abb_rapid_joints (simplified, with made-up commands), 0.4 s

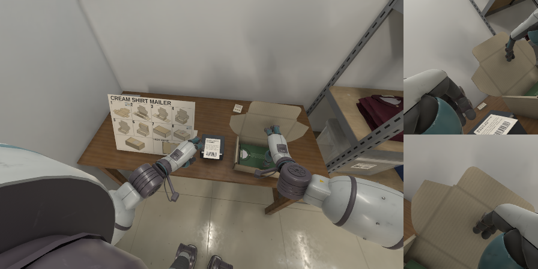R joints 59 56 -94 127 -20 -64 94, 560 -128 142, 48 8 -88, 86 14 48, 119, tips 22 -21 148, 30 136 149, 6 138 150. L joints -24 28 -8 138 5 -29 14, 419 160 147, 55 -18 -82, -78 26 -57, 37, tips 21 -29 153, 30 -87 154, 6 -87 155. Torso joints 565. Base. Camera 102 24 756, 56 20 -80, 33 -94 0
T_ROB_R: MoveAbsJ [58.7,56.1,-93.6,127.3,-19.5,-64.3,94.5], v10, fine, tool0;
T_ROB_R: g_MoveTo 119.0;
T_ROB_R: Set_thumb [21.7,-20.6,148.3];
T_ROB_R: Set_index [30.3,136.3,149.5];
T_ROB_R: Set_middle [6.2,137.6,150.4];
T_ROB_L: MoveAbsJ [-24.2,27.8,-7.6,138.4,5.0,-29.3,14.4], v10, fine, tool0;
T_ROB_L: g_MoveTo 37.2;
T_ROB_L: Set_thumb [20.9,-29.3,153.4];
T_ROB_L: Set_index [29.5,-87.0,154.4];
T_ROB_L: Set_middle [5.9,-86.8,154.6];
Set_torso [565.1];
Set_base [0.0,0.0,0.0];

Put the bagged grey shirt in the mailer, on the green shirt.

T_ROB_R: MoveAbsJ [63.7,56.6,-92.3,131.4,-4.7,-66.3,87.1], v100, fine, tool0;
T_ROB_R: Set_thumb [19.7,-27.6,144.3];
T_ROB_R: Set_index [30.3,143.3,145.5];
T_ROB_R: Set_middle [6.2,143.6,146.4];
T_ROB_L: MoveAbsJ [-24.2,27.8,-7.5,138.3,5.1,-29.2,14.4], v10, fine, tool0;
T_ROB_L: g_MoveTo 37.4;
T_ROB_L: Set_thumb [21.0,-29.1,153.4];
